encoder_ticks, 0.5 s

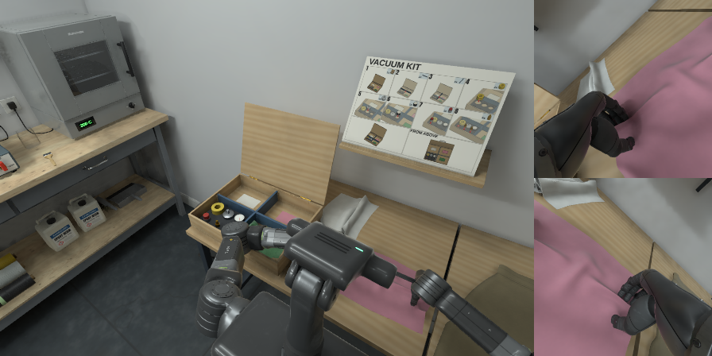R joints 82 45 -79 116 44 -80 70, 518 -148 15, 0 0 -100, 100 3 0, 33, tips 15 19 124, 21 68 126, 4 67 125, -13 64 122, -28 67 109. L joints 73 36 -69 116 38 -90 69, 510 103 15, 1 0 -100, -100 3 -1, 31, tips 14 -19 124, 21 -65 126, 4 -65 125, -12 -65 121, -27 -69 110. Torso joints 188. Base. Camera -151 -108 903, 63 49 -60, 58 -81 -6
2984,2563,1144,3373,2551,1136,2844,33,15,19,124,21,68,126,4,67,125,-13,64,122,-28,67,109,2879,2457,1262,3370,2476,1018,2828,31,14,-19,124,21,-65,126,4,-65,125,-12,-65,121,-27,-69,110,188,0,0,2048

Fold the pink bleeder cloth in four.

2982,2563,1143,3372,2548,1136,2844,16,15,28,125,21,57,126,4,59,125,-13,54,122,-27,56,109,2876,2458,1259,3371,2471,1021,2829,11,15,-30,125,21,-53,126,4,-56,125,-12,-58,121,-28,-58,110,188,0,0,2048
